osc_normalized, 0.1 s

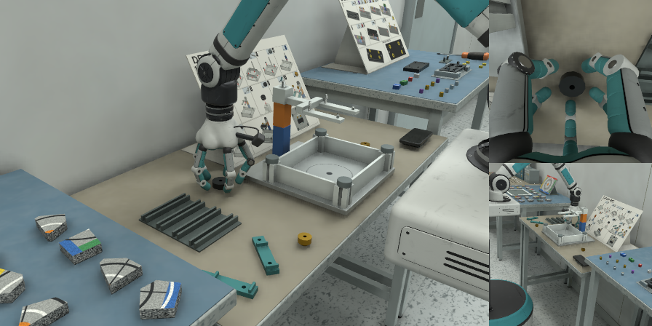R 621 -18 21, 0 0 -100, 75 66 0, 62, tips 0 -39 146, 37 -12 147, 23 32 147, -23 32 146, -37 -12 146. Base. Camera 36 642 471, 56 -71 -42, -79 -62 0

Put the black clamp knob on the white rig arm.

[0.000, 0.000, 0.000, 0.000, 0.000, 0.000, 0.30, 0.000, 0.024, 0.000, -0.019, 0.006, 0.000, -0.013, -0.019, 0.000, 0.013, -0.019, 0.000, 0.024, 0.011, 0.001, 0.000, 0.000, 0.000]
